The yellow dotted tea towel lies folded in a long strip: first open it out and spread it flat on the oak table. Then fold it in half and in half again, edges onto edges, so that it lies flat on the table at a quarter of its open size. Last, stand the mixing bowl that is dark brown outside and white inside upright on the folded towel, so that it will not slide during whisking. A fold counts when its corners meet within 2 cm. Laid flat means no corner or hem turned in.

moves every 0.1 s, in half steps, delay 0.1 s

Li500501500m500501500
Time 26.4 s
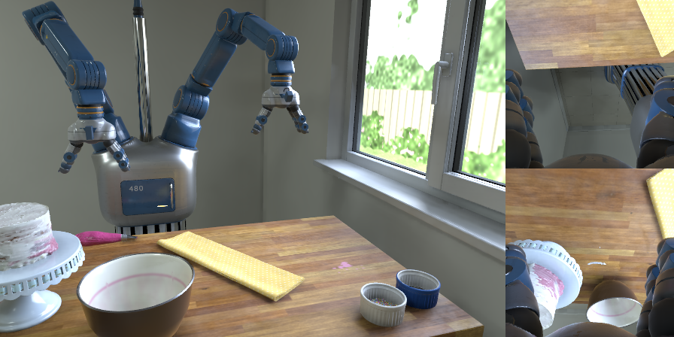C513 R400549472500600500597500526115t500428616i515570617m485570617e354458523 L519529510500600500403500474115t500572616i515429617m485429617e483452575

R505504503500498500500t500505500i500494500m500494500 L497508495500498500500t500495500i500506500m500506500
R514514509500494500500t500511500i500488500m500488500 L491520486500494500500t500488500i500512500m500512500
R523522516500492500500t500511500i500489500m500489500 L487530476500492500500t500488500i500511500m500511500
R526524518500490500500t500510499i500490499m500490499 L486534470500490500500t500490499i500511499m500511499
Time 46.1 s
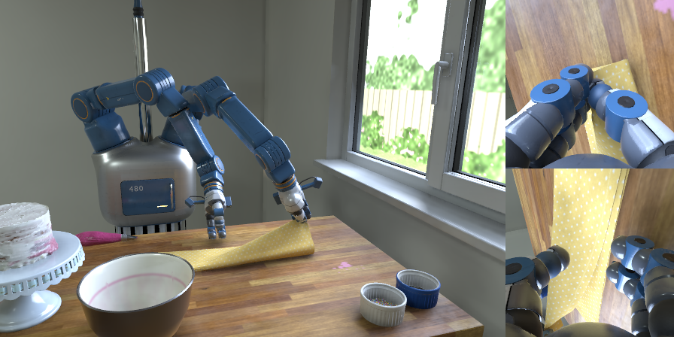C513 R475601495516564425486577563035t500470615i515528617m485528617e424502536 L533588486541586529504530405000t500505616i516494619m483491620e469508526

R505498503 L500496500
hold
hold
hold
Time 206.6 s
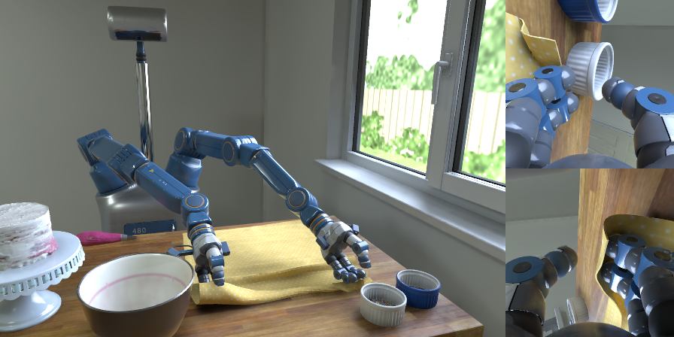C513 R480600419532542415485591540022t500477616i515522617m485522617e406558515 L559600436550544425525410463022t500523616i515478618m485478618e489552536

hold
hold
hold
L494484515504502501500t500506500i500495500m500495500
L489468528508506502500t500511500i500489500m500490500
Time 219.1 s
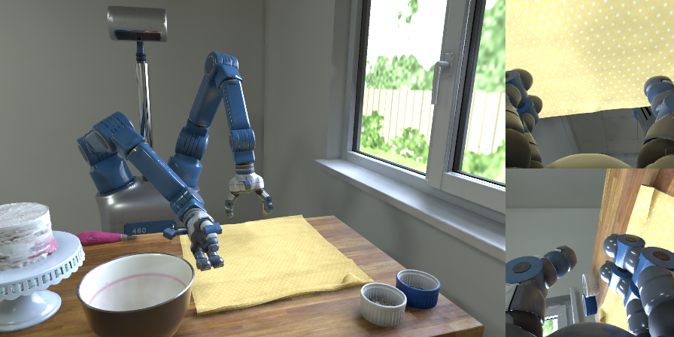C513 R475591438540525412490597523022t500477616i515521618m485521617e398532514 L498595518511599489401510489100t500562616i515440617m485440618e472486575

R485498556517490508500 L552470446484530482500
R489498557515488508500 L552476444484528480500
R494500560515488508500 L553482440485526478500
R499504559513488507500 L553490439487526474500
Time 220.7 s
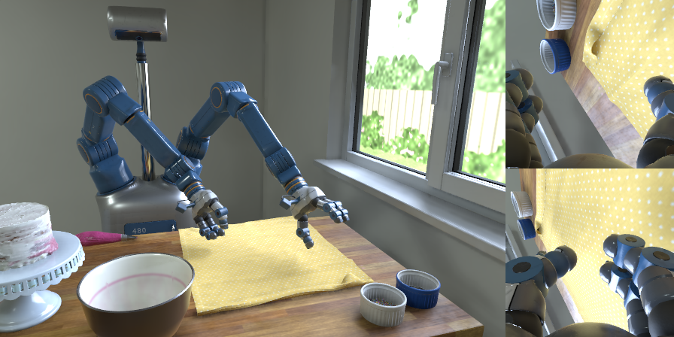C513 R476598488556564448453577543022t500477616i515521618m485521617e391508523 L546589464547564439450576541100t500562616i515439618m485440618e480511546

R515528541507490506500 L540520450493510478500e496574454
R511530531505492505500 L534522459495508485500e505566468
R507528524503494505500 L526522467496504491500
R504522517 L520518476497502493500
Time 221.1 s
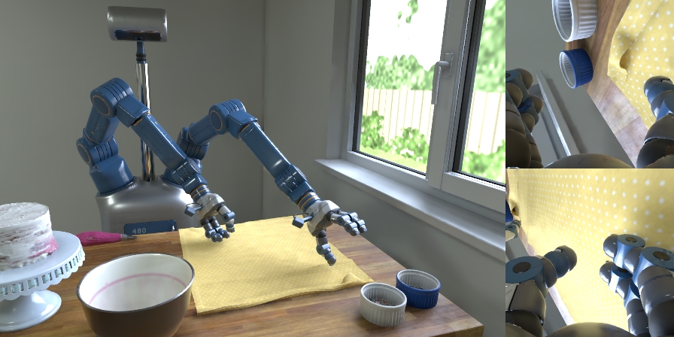C513 R479604496557570456445572543022t500477616i515521618m485521617e395510525 L555594453551553432466585541100t500562616i515439618m485440618e480526537

R501516513502498500500 L512512484
R501508506 L506504493
hold
R500504502i499503501m500503501
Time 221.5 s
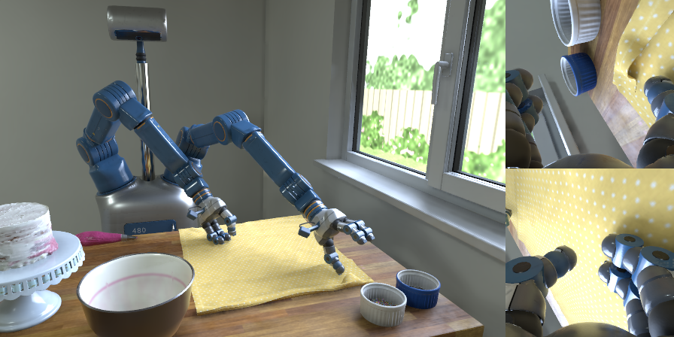C513 R480607499557571458444571543020t500477616i516519617m485520617e397512524 L558597449552551431469586540100t500562616i515439618m485440618e483533536

hold
Ri499504501m499504501 L504500499499500498500
Ri498504501 L512502491
Ri498505501 L518502484497500497500
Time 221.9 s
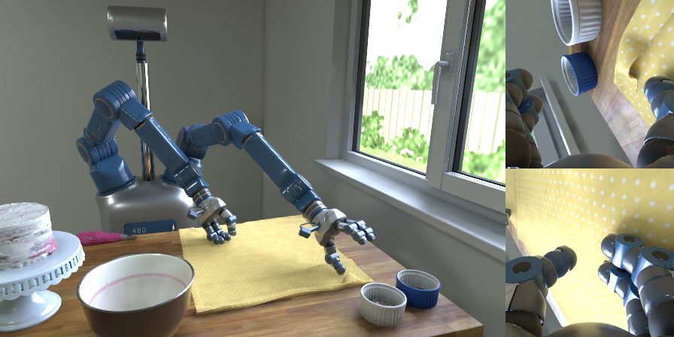C513 R480607499557571458444571543020t500477616i516519617m485520617e397512524 L558597449553550431470587540100t500562616i515439618m485440618e482533535

Rm499505501 L520502484495500497500
L514498483495500497500
Ri499505502m499505502 L508496485495500497500
Ri499505502 L505496489493500496500
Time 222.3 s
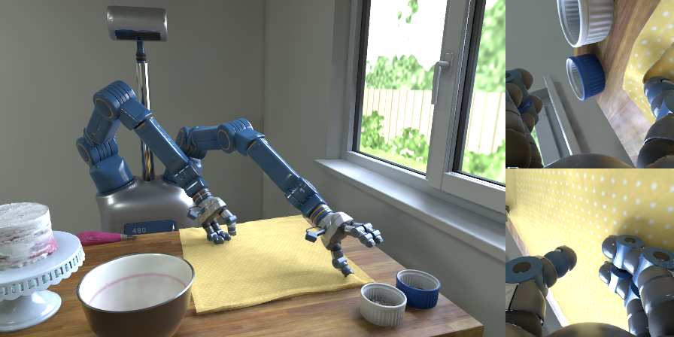C513 R480607499557571458444571543021t500477616i515520616m485520616e397512524 L562597445554546430472589537100t500562616i515439618m485440618e486539536

Ri499506502 L503492488493500494500
L501486488493500494500
Rm499505502 L501482486491502494500
L504484484490502491500
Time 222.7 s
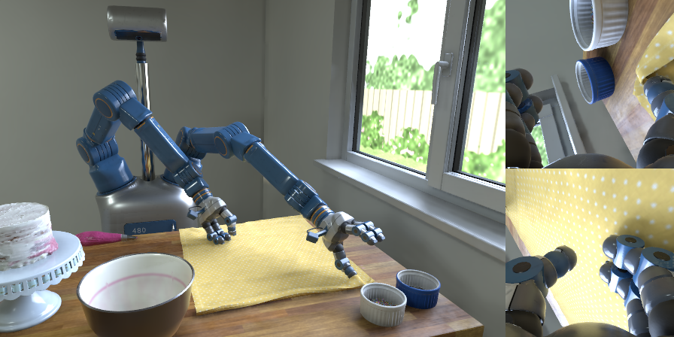C513 R480607499557571458444571543022t500477616i515521617m485521617e397512524 L562595442555541427475591532100t500562616i515439618m485440618e483543534

Rm500505502 L504488482490500491500
L503490478490500491500
Ri500506502 L503494478488502491500
L501500478488502491500
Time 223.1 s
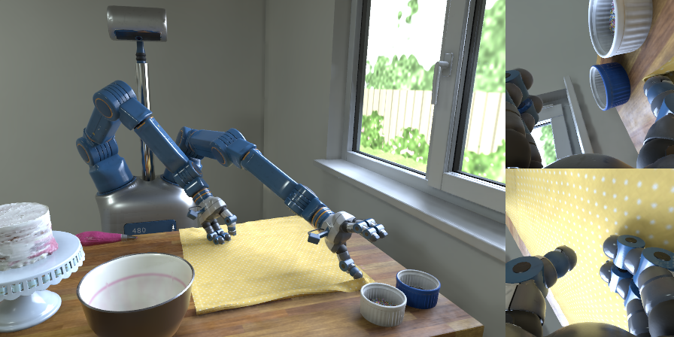C513 R480607499557571458444571543022t500477616i515521617m485521618e397512524 L563593438557531424481595525100t500562616i515439618m485440618e481548531

L499504479488502491500
L494508480489502493500
Rm499504501 L489512485495502497500
L490510489499502498500
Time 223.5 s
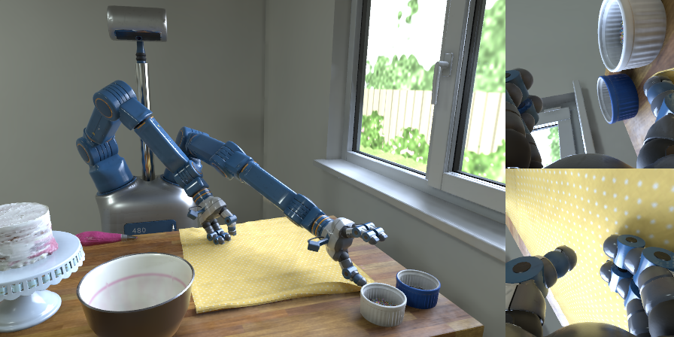C513 R480607499557571458444571543022t500477616i515521617m485522618e397512524 L562594433557522421487598518100t500562616i515439618m485440618e481559531

L493504494
hold
Ri500506502
hold
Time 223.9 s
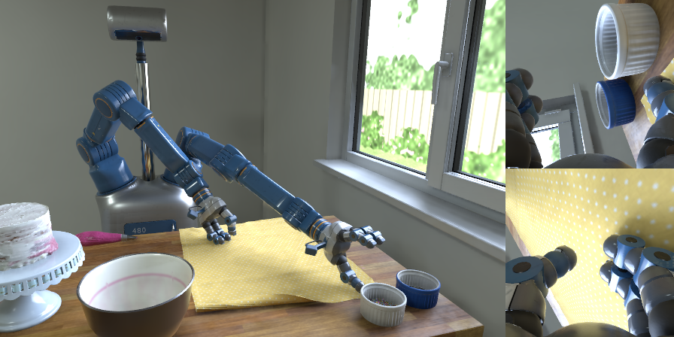C513 R480607499557571458444571543022t500477616i515521617m485521618e397512524 L561595432556521420488598518100t500562616i515439618m485440618e481561531

hold
hold
L501498502
hold
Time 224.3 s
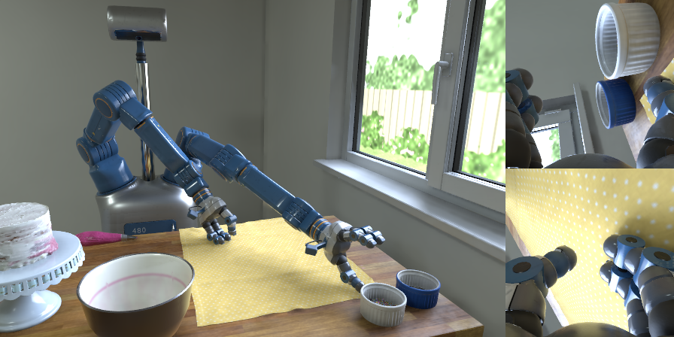C513 R480607499557571458444571543022t500477616i515521617m485521618e397512524 L561595432556521420488598518100t500562616i515439618m485440618e481561531

Rm499504501 L502498500
hold
hold
R498498501t500499500i500507503m499506501 L495482511500500502500
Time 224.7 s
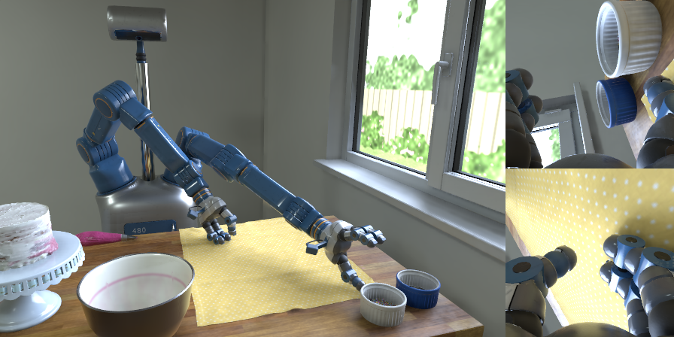C513 R480607499557571458444571543022t500477616i515521617m485521617e397512524 L561595432556521420488598518100t500562616i515439618m485440618e481561531

R494488499t500494500i500513502m499512500 L491466522499498506500t500494500i500506500m500506500
R491480494501502502500t500488500i500520500m499519499 L486460532499496512500t500489500i500511500m500511500
R492476490503506505500t500489500i500519499m500514499 L487466536502492519500t500489500i500511500m500511500
R494478490503506505500i500506499m501505500 L492476535502490527500t500489500i500511500m500511500
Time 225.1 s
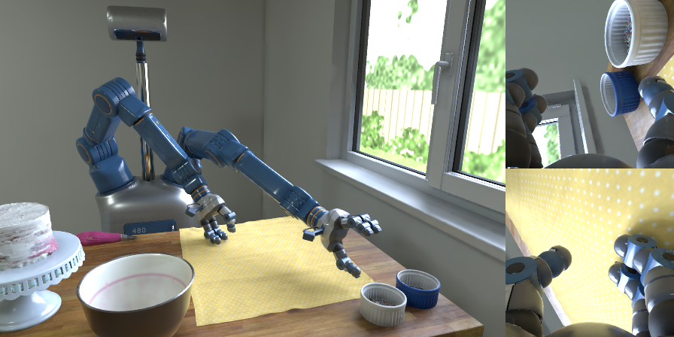C513 R479604498555572458443569545042t500470616i515534619m484533617e396509526 L559588438557525421481597517087t500555616i515446618m485446618e476549529

R491480488503506505500i500498499 L495486532503488531500t500489500i500511500m500511500
R489482487505506505500m501498500 L493490531502488533500t500489500i500511500m500512500
R491480488505506505500i500496499m500498500 L492490533502488533500t500489500i500511500m500512500
R491482486504508507500e508482527 L496490534502488535500t500498499i500502499m500501499
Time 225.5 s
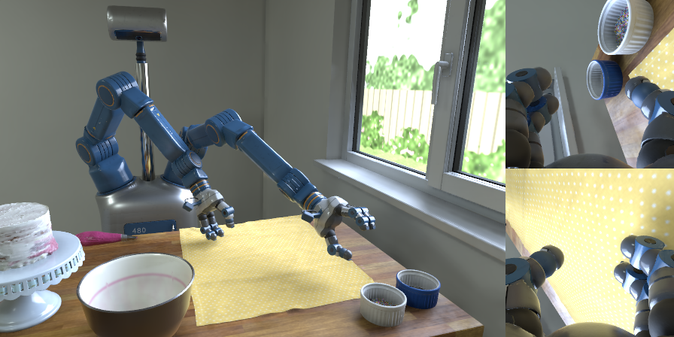C513 R477600495550575458443566549049t500464616i515536618m485536617e397504531 L558585444556539427458589515062t500543616i515458618m485459618e477533533

R491482486504508507500e507486524 L496490534502486535500t500495499i500504499m500504499
R491484486505508505500e502490517 L495490532501484533500t500496500i500504500m500504500
R491486486507508506500e497494505 L493494529499482533500t500497500i500502500m500502500
R491490486507508506500e492502490 L496496528497480530500i500502500m500501500
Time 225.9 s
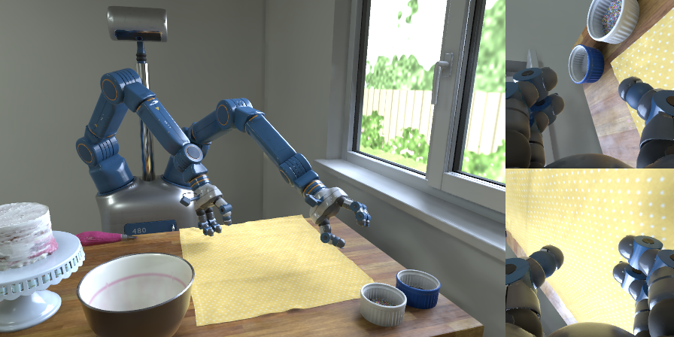C513 R475596492544579458443561555048t500464616i515535617m485535617e398501536 L557583451552553433435576509052t500538616i515463617m485464617e485522542

R493492488507508506500e486506480 L498500528497478530500t500498500m500501500
R491494488507508506500e485508476 L498502526498476528500t500496499i500503499m500503499
R491494486507508506500e487510478 L498500526498476528500t500499500i500501500m500501500
R493494486507508506500 L496500526498476528500t500497500i500503500m500502500
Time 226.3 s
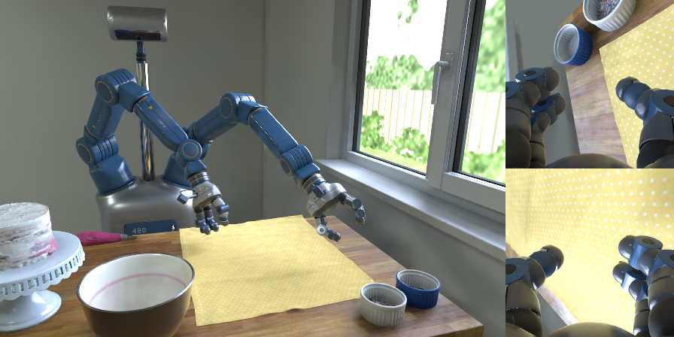C513 R473594489538583460444556561048t500464616i515535617m485535617e395502533 L556583457550563441420560495048t500535616i515465617m485465617e487518547

R493494488506508508500 L498500528498474528500t500501500i500501500m500500501
R493494488506508508500 L498498526496474528500e510490517
R493494488507508506500 L496500526496476528500e514492518
R493494486507508506500 L499500529498476528500
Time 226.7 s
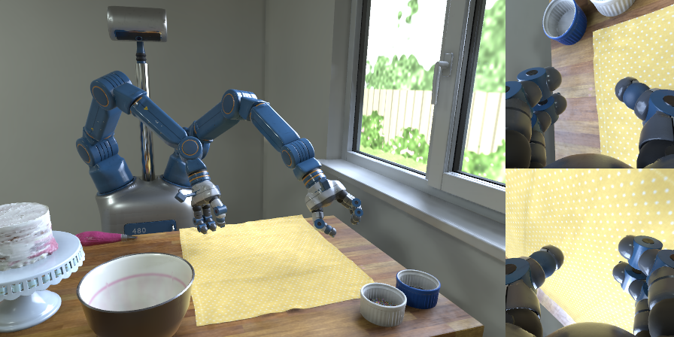C513 R472593486532587462445549568048t500464616i515535617m485535617e393504529 L556583463547572448412541477047t500535616i515466617m485465618e489516550

R493494488507508506500 L498500526498476528500
R493494488507508506500 L498500526498476528500
R493494488507508506500 L496502526498474526500
R493498486507508504500 L498504524498472524500
